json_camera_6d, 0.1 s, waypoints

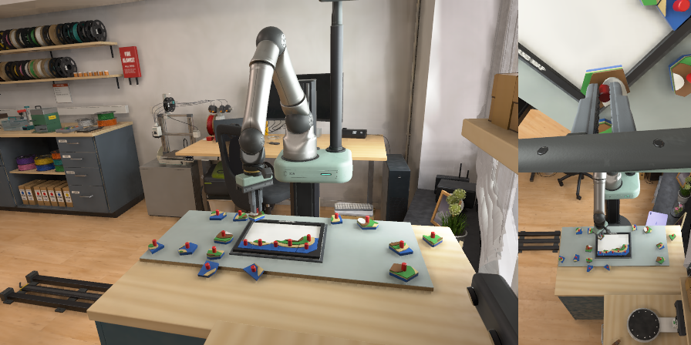R -9 115 1081, 6 95 32, -83 22 -51, 10. Base. Camera 544, -6 -95 -31
{"arm": {"position": [-0.009, 0.115, 1.081], "rotation": [0.550, 0.236, -0.801, -0.833, 0.222, -0.507], "gripper": 0.010}, "base": [0.000, 0.000, 0.000]}

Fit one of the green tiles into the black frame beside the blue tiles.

{"arm": {"position": [0.046, 0.122, 1.048], "rotation": [0.639, 0.209, -0.740, -0.767, 0.246, -0.593], "gripper": 0.000}, "base": [0.000, 0.000, 0.000]}
